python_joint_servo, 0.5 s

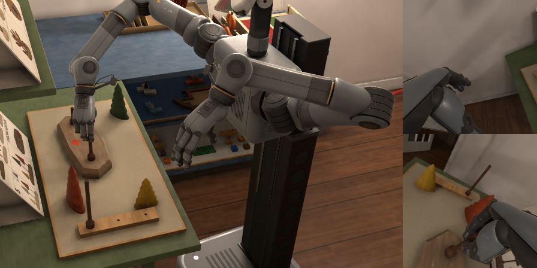R joints 91 85 -110 102 -42 35 123, 531 -191 143, -1 1 -100, 48 88 1, 0, tips 17 36 123, 24 56 124, 6 51 123, -14 42 56. L joints 67 130 -29 140 109 -76 59, 416 314 417, 0 0 -100, -96 -28 0, 96, tips 17 13 122, 29 -106 123, 6 -107 125, -18 -107 121. Torso joints 627. Camera 964 1305 1297, -40 -70 -59, -89 46 5
right.servo_j([1.584, 1.484, -1.916, 1.784, -0.736, 0.616, 2.146])
right.gripper.move(0.000)
right.move_thumb(0.017, 0.036, 0.123)
right.move_index(0.024, 0.056, 0.124)
right.move_middle(0.006, 0.051, 0.123)
right.move_ring(-0.014, 0.042, 0.056)
left.servo_j([1.161, 2.264, -0.508, 2.438, 1.903, -1.319, 1.028])
left.gripper.move(0.096)
left.move_thumb(0.017, 0.013, 0.122)
left.move_index(0.029, -0.106, 0.123)
left.move_middle(0.006, -0.107, 0.125)
left.move_ring(-0.018, -0.107, 0.121)
torso.move(0.627)

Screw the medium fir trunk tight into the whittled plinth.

right.servo_j([1.546, 1.440, -1.869, 1.722, -0.686, 0.706, 1.983])
right.move_thumb(0.017, 0.035, 0.123)
right.move_index(0.024, 0.057, 0.124)
right.move_middle(0.006, 0.052, 0.123)
left.servo_j([1.158, 2.261, -0.509, 2.436, 1.899, -1.318, 1.028])
